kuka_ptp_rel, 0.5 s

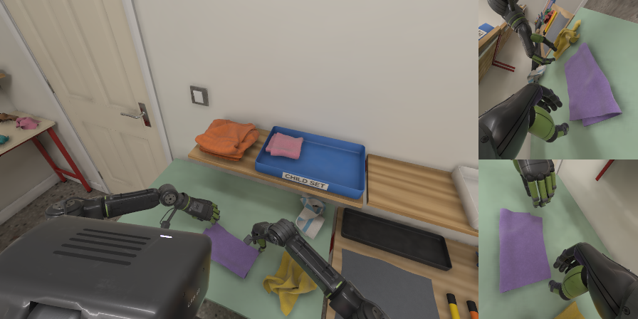R joints 51 31 -68 100 51 -65 25, 466 -41 88, -16 0 -99, 77 63 -12, 25, tips 15 27 124, 21 67 125, 4 67 125, -13 67 122, -27 69 110. L joints 57 57 -77 99 90 -38 -58, 490 190 92, 32 0 -95, -13 99 -5, 35, tips 15 -22 124, 21 -72 125, 4 -72 126, -13 -72 121, -27 -73 109. Torso joints 448. Base. Camera 28 -136 923, 69 28 -67, 37 -93 0

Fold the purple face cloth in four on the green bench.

R: PTP_REL {A1 0.15, A2 2.33, A3 0.23, A4 4.00, A5 1.07, A6 1.43, A7 -3.86}
L: PTP_REL {A1 1.08, A2 1.84, A3 1.17, A4 0.64, A5 2.48, A6 -1.93, A7 -1.49}
L: GRIP(34.8)
